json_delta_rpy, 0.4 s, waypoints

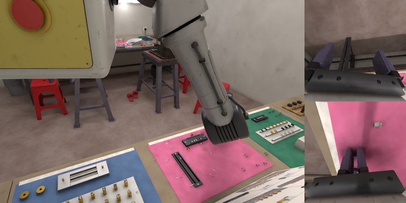R 278 -575 18, 0 0 -100, -85 -53 0, 12. L 537 187 182, 0 0 -100, 0 -100 0, 94. Base. Camera -339 -189 554, 86 -11 -51, -10 -99 3

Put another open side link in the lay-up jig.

{"right": {"position": {"x": 0.0, "y": 0.0, "z": 3.0}, "grip": 0.10}, "left": {"position": {"x": -0.1, "y": 0.2, "z": 0.0}}}
